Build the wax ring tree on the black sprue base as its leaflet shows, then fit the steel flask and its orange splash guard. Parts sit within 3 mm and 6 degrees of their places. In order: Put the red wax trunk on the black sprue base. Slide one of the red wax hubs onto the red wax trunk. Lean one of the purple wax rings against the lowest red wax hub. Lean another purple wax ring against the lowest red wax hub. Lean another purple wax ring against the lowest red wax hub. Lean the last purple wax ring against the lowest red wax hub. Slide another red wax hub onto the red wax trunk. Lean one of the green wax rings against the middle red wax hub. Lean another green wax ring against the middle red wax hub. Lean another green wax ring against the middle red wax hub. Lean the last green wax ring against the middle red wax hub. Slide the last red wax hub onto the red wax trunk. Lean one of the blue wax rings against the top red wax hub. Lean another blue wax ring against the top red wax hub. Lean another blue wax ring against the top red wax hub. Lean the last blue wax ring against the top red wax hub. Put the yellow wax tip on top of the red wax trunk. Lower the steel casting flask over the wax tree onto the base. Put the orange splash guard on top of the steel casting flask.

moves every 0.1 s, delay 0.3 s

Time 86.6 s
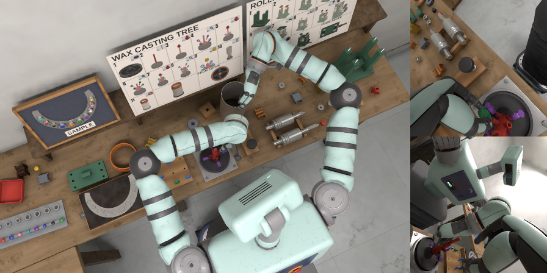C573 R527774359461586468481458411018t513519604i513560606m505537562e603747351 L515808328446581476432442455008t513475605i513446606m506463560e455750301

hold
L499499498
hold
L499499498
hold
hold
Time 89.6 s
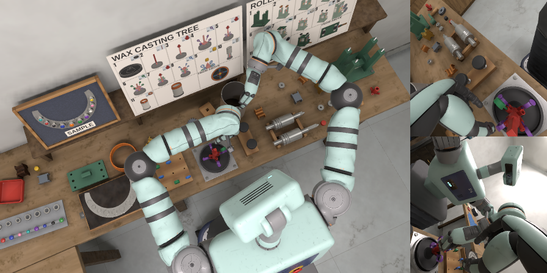C573 R527774359461586468481458411018t513519604i513560606m505537562e603748351 L506801337456588481424452456018t512482605i513439606m505463562e443756296

L452519486502503490500
L463519481502503491500
L475517484502502492500
L486515489501501493500
L494509494500501496500
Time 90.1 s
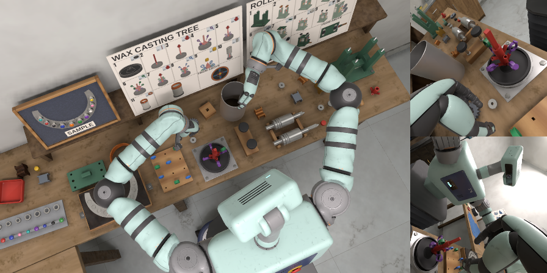C573 R527774359461586468481459411018t513519604i513560606m505537562e603748351 L475812336475596488413472459018t512482605i513439606m505463562e421771276

hold
hold
hold
hold
hold
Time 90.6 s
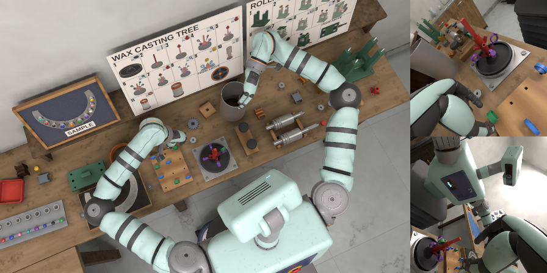C573 R527774359462587468481458411018t513519604i513560606m505537562e603748351 L471816334481598489411479460018t512482605i513439606m505463562e418775270

L501499500
hold
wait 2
L500502498502500500500
L500506497503500500500
L499509497
